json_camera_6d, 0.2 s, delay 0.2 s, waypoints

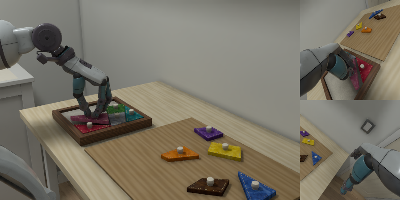R 305 15 477, 1 93 36, 73 -25 64, 119, tips 21 -13 152, 30 130 154, 6 130 155. L -172 32 1073, 1 93 36, -100 3 -6, 6, tips 21 -42 153, 33 -67 154, 10 -71 155. Base. Camera 476, -1 -93 -36
{"right": {"position": [0.305, 0.015, 0.477], "rotation": [-0.684, -0.253, 0.684, 0.729, -0.253, 0.636], "gripper": 0.119, "thumb": [0.021, -0.013, 0.152], "index": [0.030, 0.130, 0.154], "middle": [0.006, 0.130, 0.155]}, "left": {"position": [-0.172, 0.032, 1.073], "rotation": [0.063, 0.356, -0.932, -0.998, 0.032, -0.056], "gripper": 0.006, "thumb": [0.021, -0.042, 0.153], "index": [0.033, -0.067, 0.154], "middle": [0.010, -0.071, 0.155]}, "base": [0.000, 0.000, 0.000]}

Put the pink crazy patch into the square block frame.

{"right": {"position": [0.305, 0.015, 0.477], "rotation": [-0.684, -0.252, 0.684, 0.729, -0.253, 0.636], "gripper": 0.119, "thumb": [0.021, -0.013, 0.152], "index": [0.030, 0.130, 0.154], "middle": [0.006, 0.130, 0.155]}, "left": {"position": [-0.170, 0.044, 1.073], "rotation": [0.076, 0.355, -0.932, -0.997, 0.036, -0.068], "gripper": 0.000, "thumb": [0.021, -0.046, 0.152], "index": [0.033, -0.066, 0.154], "middle": [0.009, -0.068, 0.153]}, "base": [0.000, 0.000, 0.000]}
